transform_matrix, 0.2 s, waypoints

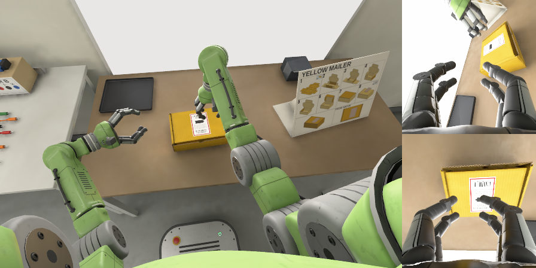R 552 -106 903, 0 0 -100, -1 100 0, 41, tips 19 -29 147, 18 28 147, -18 28 147, -18 -28 147. L 520 166 938, 53 -83 -20, -58 -17 -80, 50, tips 18 33 147, 18 -33 147, -18 -33 147, -18 33 146. Base. Camera 99 -8 1535, 49 -7 -87, -13 -99 0
right matrix: -1.000 -0.011 0.001 0.552 -0.011 1.000 -0.003 -0.106 -0.001 -0.003 -1.000 0.903; gripper: 0.041; thumb: 0.019 -0.029 0.147; index: 0.018 0.028 0.147; middle: -0.018 0.028 0.147; ring: -0.018 -0.028 0.147
left matrix: -0.625 -0.577 0.526 0.520 -0.538 -0.170 -0.825 0.166 0.566 -0.799 -0.204 0.938; gripper: 0.050; thumb: 0.018 0.033 0.147; index: 0.018 -0.033 0.147; middle: -0.018 -0.033 0.147; ring: -0.018 0.033 0.146
base: 0.000 0.000 0.000

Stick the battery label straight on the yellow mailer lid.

right matrix: -1.000 -0.011 -0.006 0.544 -0.011 1.000 -0.005 -0.118 0.007 -0.005 -1.000 0.916; gripper: 0.055; thumb: 0.019 -0.036 0.147; index: 0.018 0.035 0.147; middle: -0.018 0.036 0.147; ring: -0.018 -0.035 0.147
left matrix: -0.625 -0.576 0.527 0.520 -0.539 -0.171 -0.825 0.166 0.565 -0.799 -0.204 0.938
